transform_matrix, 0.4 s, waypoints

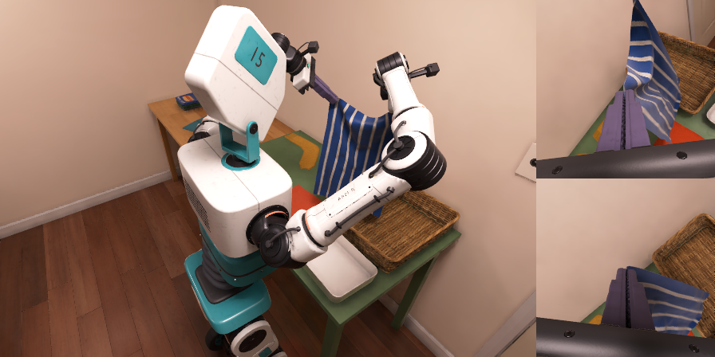R 611 -68 538, 71 22 -67, -45 -58 -67, 2. L 474 111 542, 69 -25 -67, -60 -73 -34, 2. Base. Camera -200 -594 944, 40 68 -61, 85 -52 -2
right matrix: 0.534 -0.451 0.715 0.611 -0.783 -0.584 0.216 -0.068 0.320 -0.675 -0.665 0.538; gripper: 0.002
left matrix: 0.404 -0.596 0.694 0.474 -0.638 -0.727 -0.254 0.111 0.656 -0.340 -0.674 0.542; gripper: 0.002
base: 0.000 0.000 0.000

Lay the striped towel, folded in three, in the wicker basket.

right matrix: 0.636 -0.189 0.748 0.678 -0.466 -0.867 0.177 -0.057 0.615 -0.462 -0.639 0.534; gripper: 0.000
left matrix: 0.623 -0.379 0.685 0.496 -0.277 -0.925 -0.260 0.045 0.732 -0.027 -0.681 0.542; gripper: 0.000
